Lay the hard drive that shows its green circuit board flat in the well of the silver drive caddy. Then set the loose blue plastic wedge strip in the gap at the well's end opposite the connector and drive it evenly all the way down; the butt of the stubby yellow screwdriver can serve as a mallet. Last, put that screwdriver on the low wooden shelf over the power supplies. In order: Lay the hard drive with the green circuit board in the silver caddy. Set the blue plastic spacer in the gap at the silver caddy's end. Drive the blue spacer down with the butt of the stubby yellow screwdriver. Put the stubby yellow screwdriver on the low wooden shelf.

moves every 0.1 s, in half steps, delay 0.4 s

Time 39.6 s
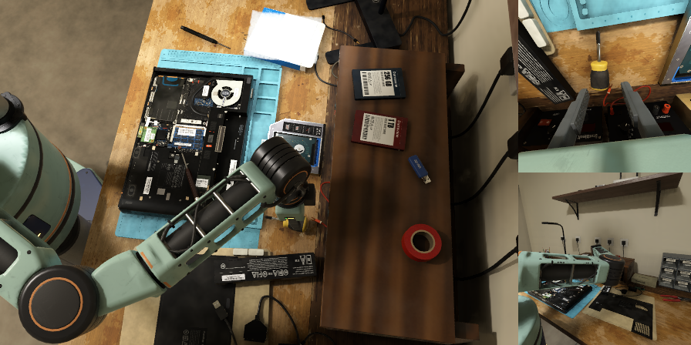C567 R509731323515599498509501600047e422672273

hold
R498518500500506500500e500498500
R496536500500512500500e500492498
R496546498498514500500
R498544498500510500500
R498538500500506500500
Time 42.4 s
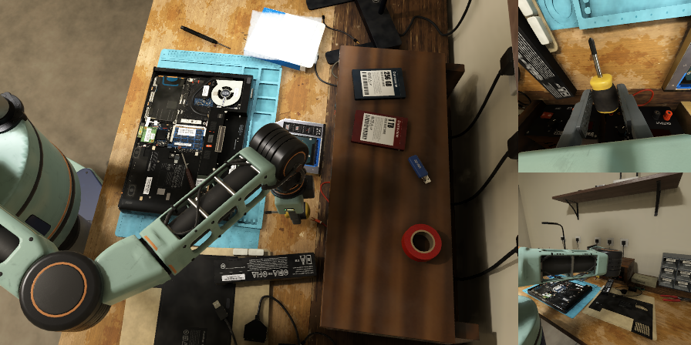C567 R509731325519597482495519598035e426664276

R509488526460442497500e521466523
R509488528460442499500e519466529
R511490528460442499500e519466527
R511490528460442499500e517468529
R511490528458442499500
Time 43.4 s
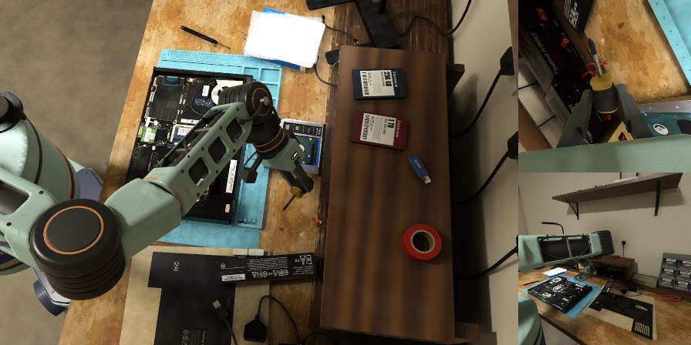C567 R513727336549577459432563537034e433650287

R511494534454446502500e511472534
R513494536454448502500
R513496536452448502500
R515496537452450502500
R513498538450450504500e509474540
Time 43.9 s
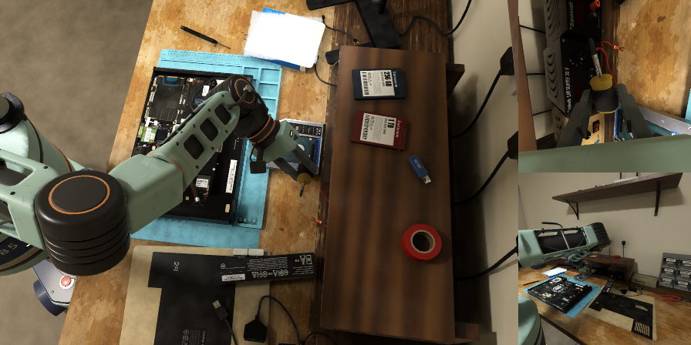C567 R517726344568563461427565478034e437641295

R513498536450452504500
R513500536448452502500
R513500538448452502500
R515500537448452502500
R513500536450456502500e505482540
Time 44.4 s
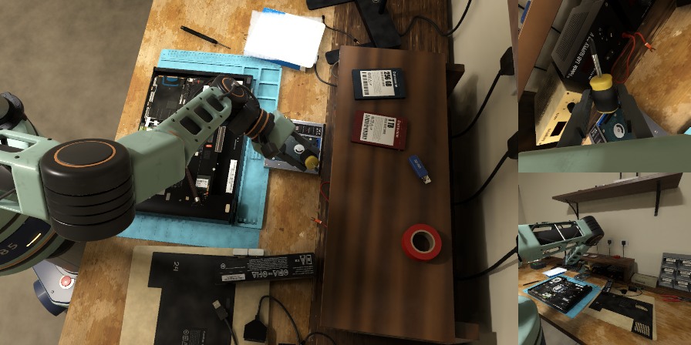C567 R520726352580551469444546431034e439636305

R511500534454458502500
R509510530462466501500
R507520520474476501500
R502524512486486500500
R500518504
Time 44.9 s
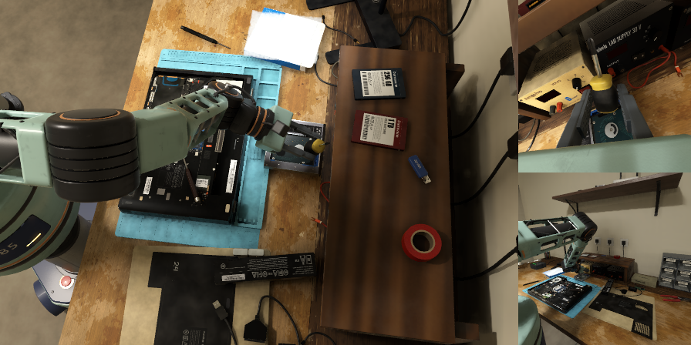C567 R523726360589542481474512404034e441631315

hold
hold
hold
hold
hold
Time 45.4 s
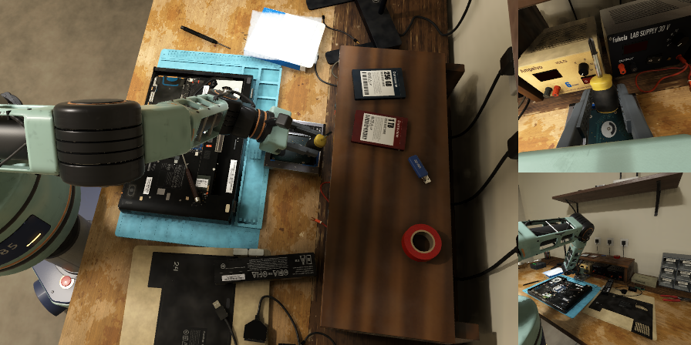C567 R524730363590541487485500401034e442632318

R504508500
R510518502
R508528502498502500500
R504530502
R498520500
R498510500500500500500
R498502500
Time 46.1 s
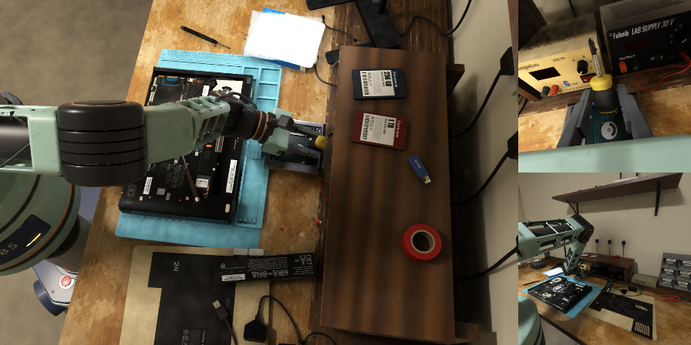C567 R525732363590541487485500401034e442634318

R500492502e498494492
R503490516
R505490528
R505504528
R501516516
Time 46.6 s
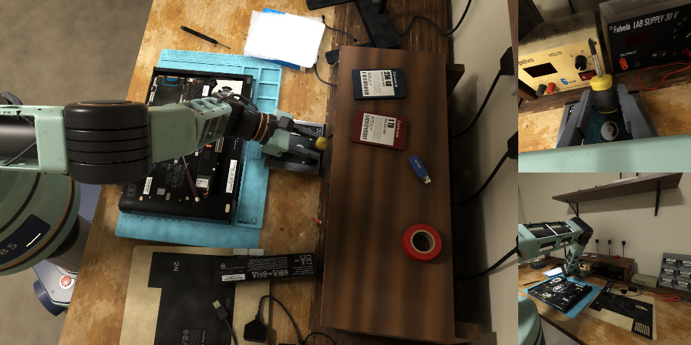C567 R526734363591540485484500401034e443636320

R500516504
R498508500
R498498498
R498490492
R493488466
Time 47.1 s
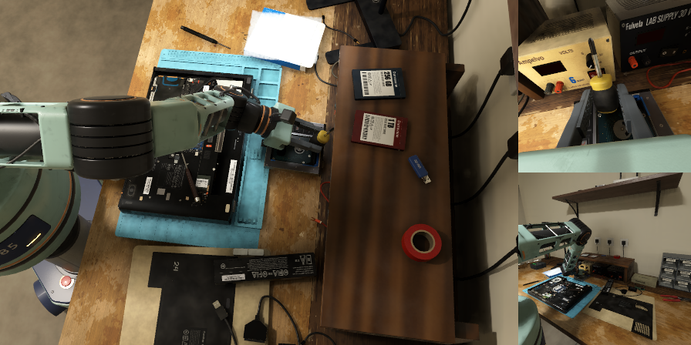C567 R527734367591540485484500401034e443638323

R490488442
R490504446
R493518470e499516476
R498518494e502518492
hold
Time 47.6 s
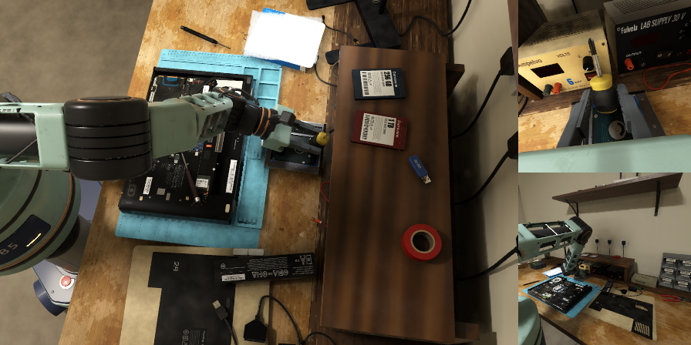C567 R526732362590541486484500401034e442635319

hold
R490478496502502504500
R478450491502506510500
R453424480505514518500
R433418468509522526500e465394471
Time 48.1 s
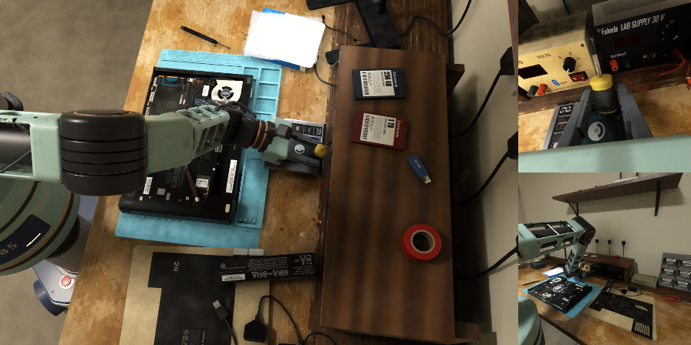C567 R525734359591540486484500401034e442636316

R435416462511526534500e455386466
R450406456513526536500e445382466
R470394455513524538500e437380472
R484388457515524539500e433388474
R501390458517520541500e439410476
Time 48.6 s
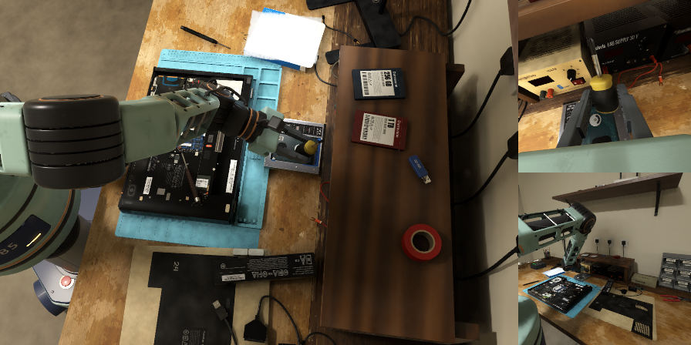C567 R516722355584551480476501403034e438622313

R515402461517516541500e453440472
R537428465517508541500e479486469
R557452466518502543500e507530466
R577480467520496543500
R587494469519492541500
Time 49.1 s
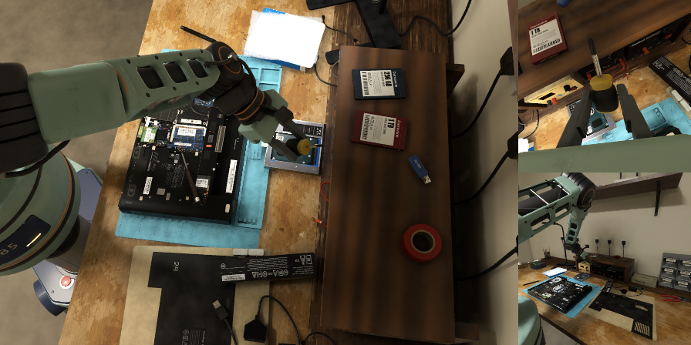C567 R512699345561575474458502409034e425598307

R583504473517488537500
R575506477513488534500
R561512480511490530500
R542526487511488528500
R524538491509488524500
